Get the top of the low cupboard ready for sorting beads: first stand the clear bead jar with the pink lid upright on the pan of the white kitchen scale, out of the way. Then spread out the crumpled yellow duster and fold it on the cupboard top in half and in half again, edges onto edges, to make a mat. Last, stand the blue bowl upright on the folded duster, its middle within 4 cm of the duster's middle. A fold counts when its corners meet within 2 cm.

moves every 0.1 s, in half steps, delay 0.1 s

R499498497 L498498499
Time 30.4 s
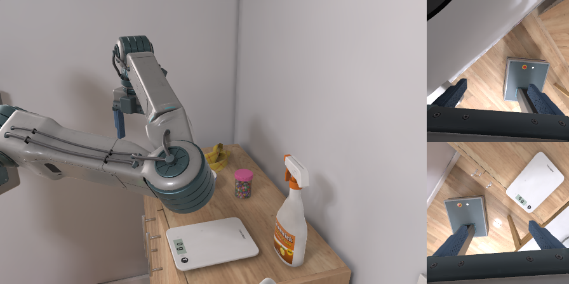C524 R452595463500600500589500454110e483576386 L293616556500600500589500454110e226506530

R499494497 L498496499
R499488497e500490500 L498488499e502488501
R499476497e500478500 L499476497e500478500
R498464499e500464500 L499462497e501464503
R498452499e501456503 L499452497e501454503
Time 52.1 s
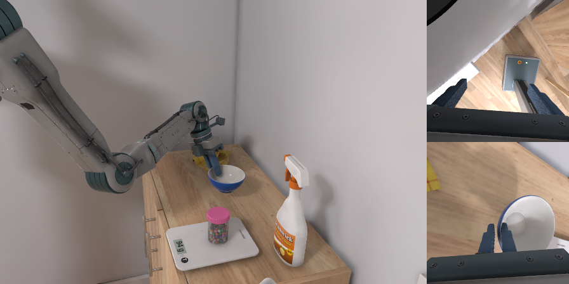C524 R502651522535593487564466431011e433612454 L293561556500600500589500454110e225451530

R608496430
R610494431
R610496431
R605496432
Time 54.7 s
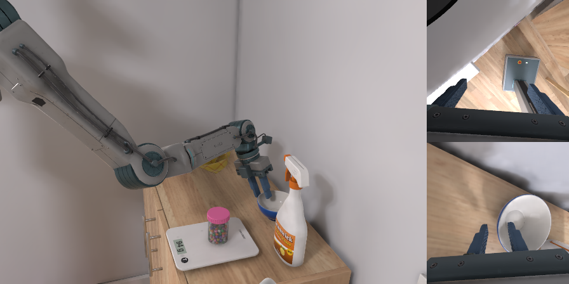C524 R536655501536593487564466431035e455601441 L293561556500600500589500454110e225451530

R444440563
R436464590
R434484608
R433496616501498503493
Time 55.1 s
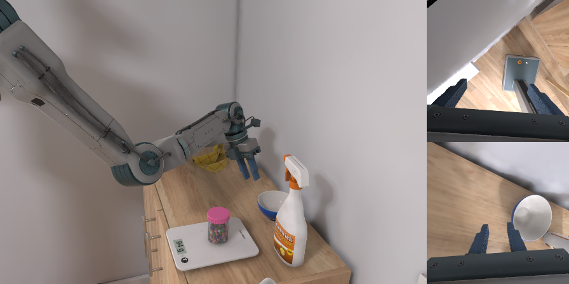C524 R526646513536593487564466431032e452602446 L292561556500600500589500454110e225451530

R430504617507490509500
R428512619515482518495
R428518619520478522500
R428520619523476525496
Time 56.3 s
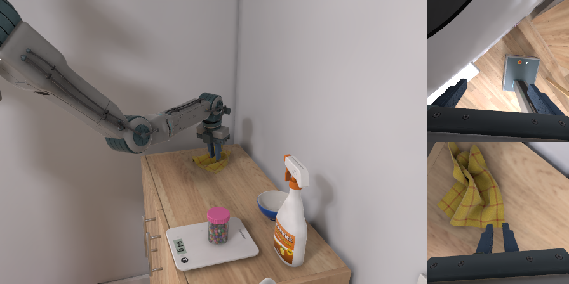C524 R499653561509599514584500446016e440596479 L292561556500600500589500454110e225451530

hold
hold
hold
hold
hold
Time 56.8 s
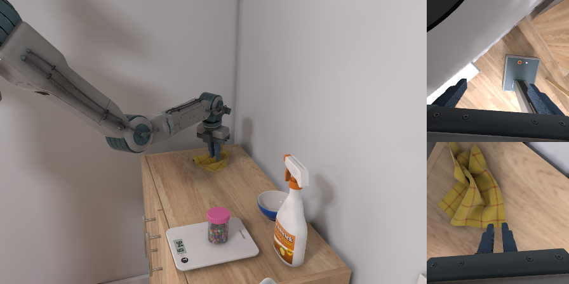C524 R499653561509599514584500446013e441596479 L292561556500600500589500454110e225451530

hold
hold
R501498496
R501500496
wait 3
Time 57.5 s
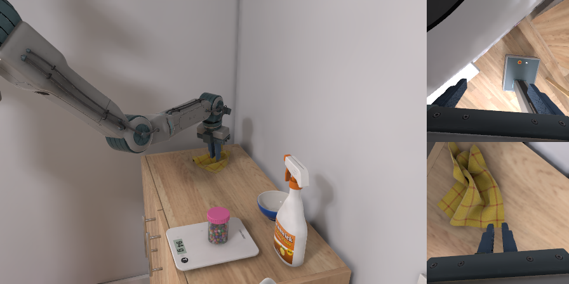C524 R499654561509599514584500446013e441596479 L292561556500600500589500454110e225451530

R501518503
R501540509
R502556513
R503556514
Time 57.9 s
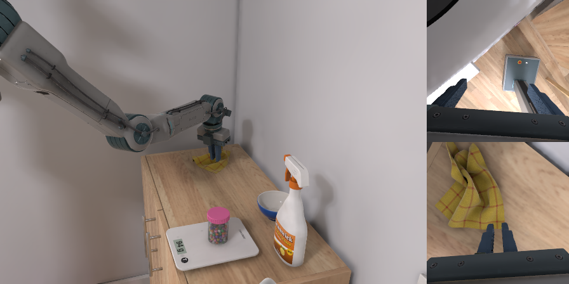C524 R499657561509599514584500446013e441595480 L292561556500600500589500454110e225451530

R504548508
R503536499
R506520472
R511508446
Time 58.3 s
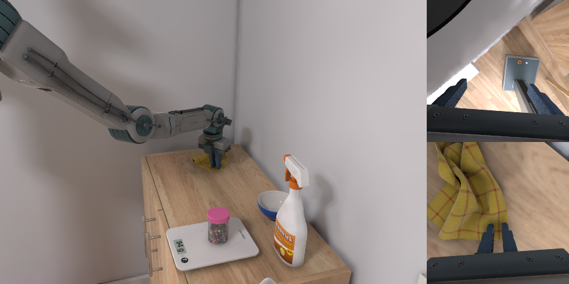C524 R500666563509599514584500446013e441591485 L292561556500600500589500454110e225451530

R519502418
R523502400
R526502392
R525502390
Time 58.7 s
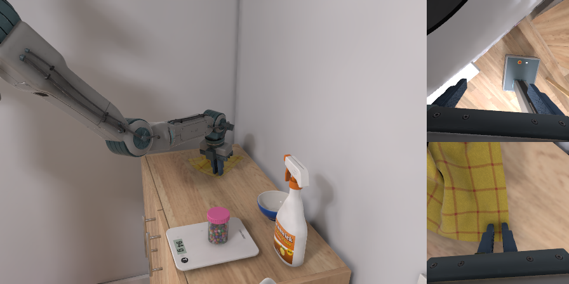C524 R502667552509598515584500446013e442598474 L292561556500600500589500454110e225451530

R525502390500500500500
R521502389
R508502390
R491502390
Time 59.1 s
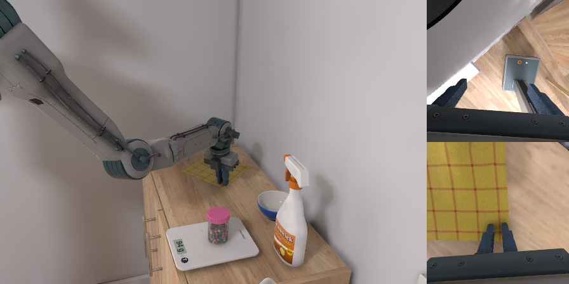C524 R506667535510598515584500446013e444605456 L292561556500600500589500454110e225451530

R464502400
R441502411
R421502425
R409502433
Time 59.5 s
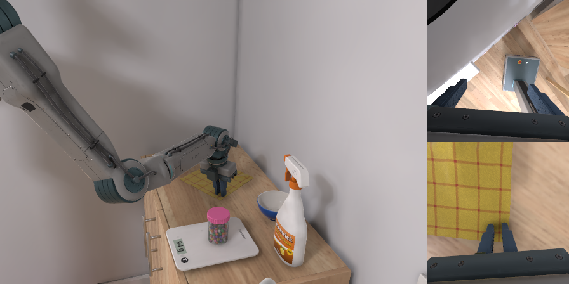C524 R502667518510598515584500446013e443610436 L292561556500600500589500454110e225451530

R405502440
R406502443
R418502449
R436498460
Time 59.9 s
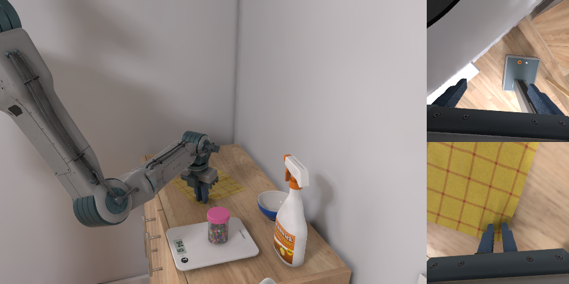C524 R487667508510598515584499446013e436614421 L292561556500600500589500454110e226451530

R460478475
R479454488499500502526
R488424504499508502500
R489404513499516502540
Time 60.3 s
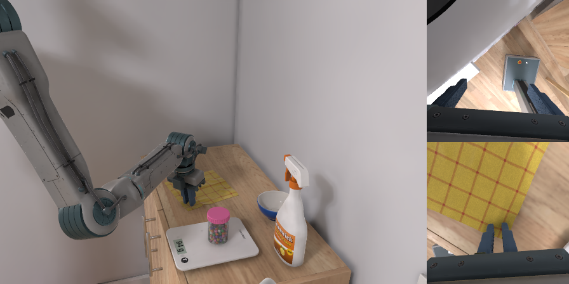C524 R478664503510598515584500446013e433614414 L292561556500600500589500454110e226451530

R486392522497522503540
R483388524497524503540
R482392526497526503538
R483398524497526503530
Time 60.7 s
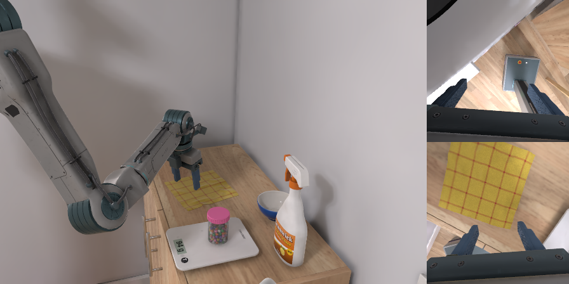C524 R476647506510599513578500437080e437613418 L292561556500600500589500454110e226451530

R487416519497522501500
R489436513499516502500
R494462506
hold
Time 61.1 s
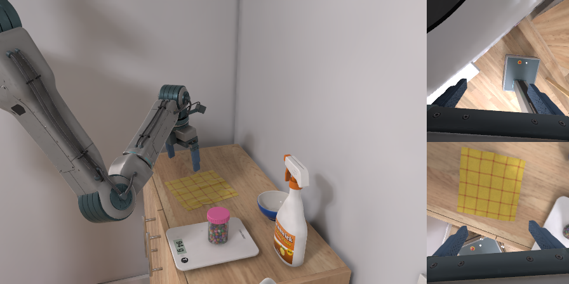C524 R474632510511599510569500427110e439612426 L292561556500600500589500454110e226451530

hold
hold
hold
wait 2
R500498500
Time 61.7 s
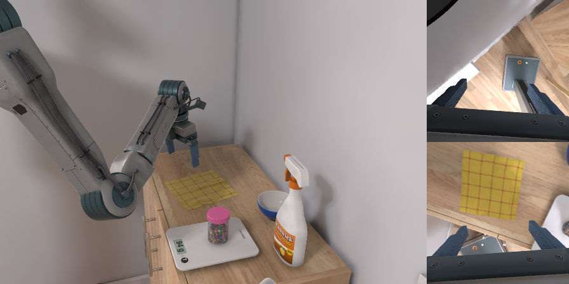C524 R474630510510599510568501426110e440612427 L292561556500600500589500454110e225451530

hold
hold
R498498499
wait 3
R518510502497492501490
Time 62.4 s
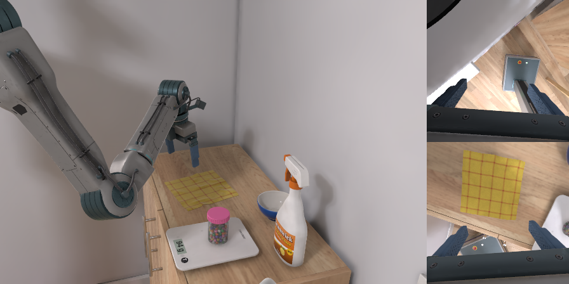C524 R474630511510599510568501426110e439612427 L292561556500600500589500454110e226451530

R540524508495484502473
R565540515495474502500
R581550518494468504460
R591558520492464504460
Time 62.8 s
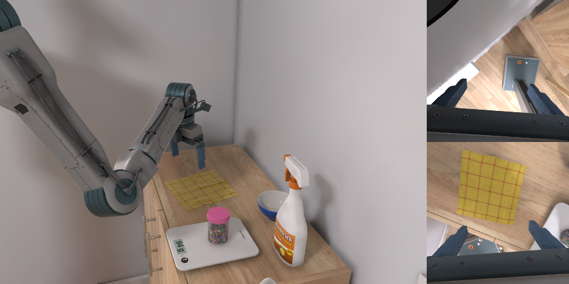C524 R479634512508599508573500432110e442611429 L292561556500600500589500454110e226451530

R595560519492462504460
R597560520492460504470
R595560519492460504473
R593558520492462504500
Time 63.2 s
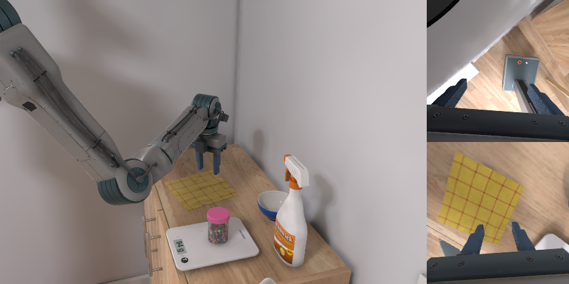C524 R493643515504600506585499447050e447607437 L293561556500600500589500454110e225451530

R586554520493464502493
R570544517495470502500
R554532511497478501500
R530518504498486499500
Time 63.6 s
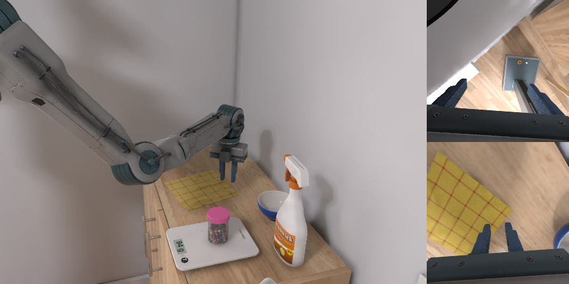C524 R510654519500600501595500469025e452601449 L293561556500600500589500454110e225451530

hold
hold
R500496500
hold
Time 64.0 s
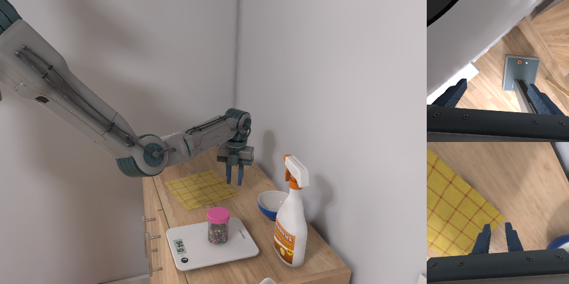C524 R514657520500600500597500475025e453599452 L293561556500600500589500454110e225451530

hold
R501518498
R501536498
R501546498
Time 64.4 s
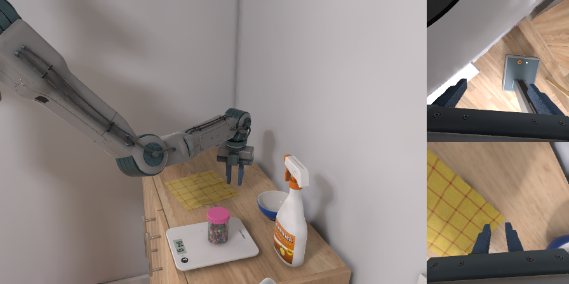C524 R514657520500600500597500475025e453599452 L292561556500600500589500454110e225451530

R502542501
R503536499
R501530498500500500494
R499518497
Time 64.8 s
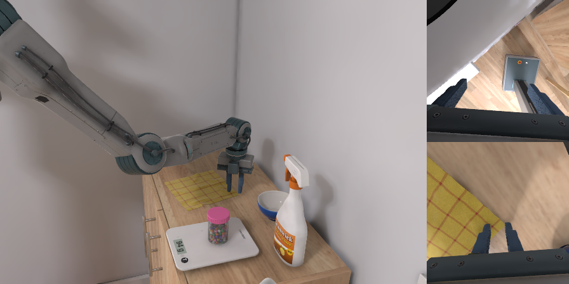C524 R515665520500600500597500475025e452599455 L293561556500600500589500454110e225451530

R498508499500500500488
R496504499
R494504500500500500491
R494504500500500500493
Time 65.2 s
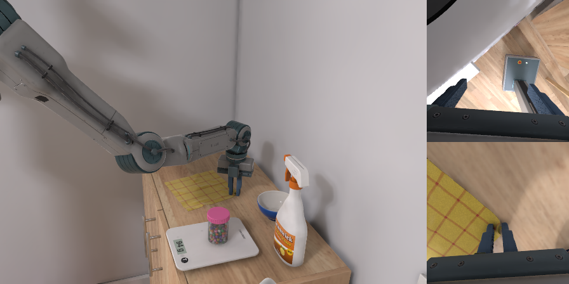C524 R515667520500600500597500475013e452599456 L292561556500600500589500454110e225451530

hold
R494504498500500500495
R494504500
R494504500
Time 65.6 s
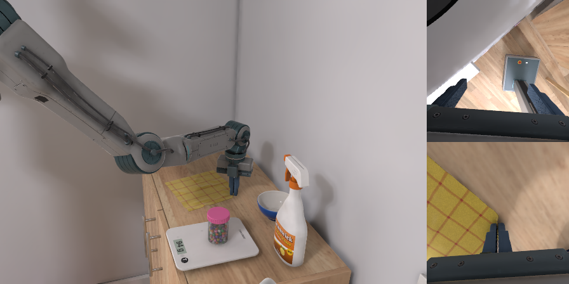C524 R514667520500600500597500475002e452599456 L292561556500600500589500454110e225451530

hold
R494504498
hold
hold
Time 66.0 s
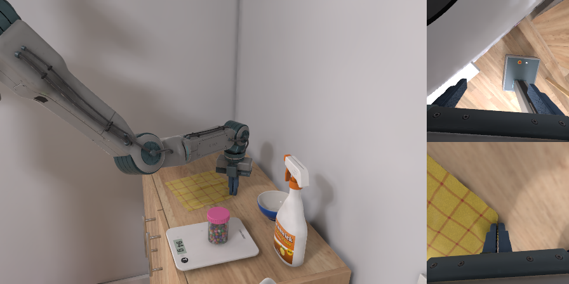C524 R514667521501600500597499475002e451600456 L292561556500600500589500454110e225451530

hold
R489490496499488502500
R478476496499472502500
R467456497500456500500
R459440496502444501500
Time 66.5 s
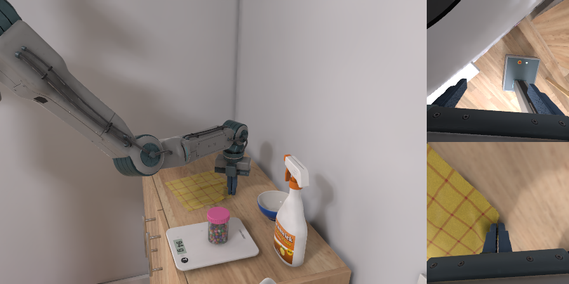C524 R512666521500600500598500482002e451601454 L293561556500600500589500454110e225451530

R452436491502438501500
R449440488500434500500
R449448484500434500500
R447456481499434502500
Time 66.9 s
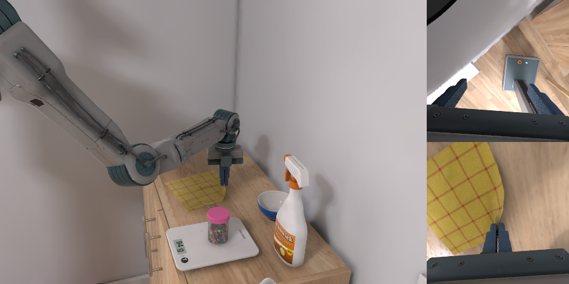C524 R505656520500600501599499516002e449604448 L292561556500600500589500454110e225451530

R447464477499434502500
R446472472499434502500
R446480468500434500500
R447486464500434500500
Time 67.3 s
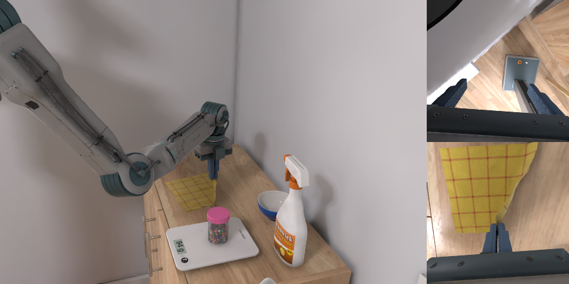C524 R496650516500600500585500553002e446607441 L293561556500600500589500454110e225451530

R448496462500434500500
R450504461499434502500
R452514457499434502500
R455522454500438500500
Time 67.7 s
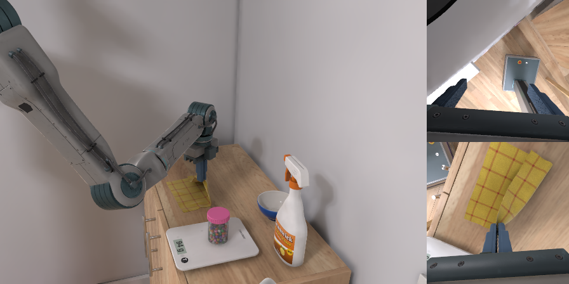C524 R487649510500600500558500581002e443610433 L292561556500600500589500454110e225451530

R462526457500450500500
R470522466500462500500
R482514479499476502500
hold
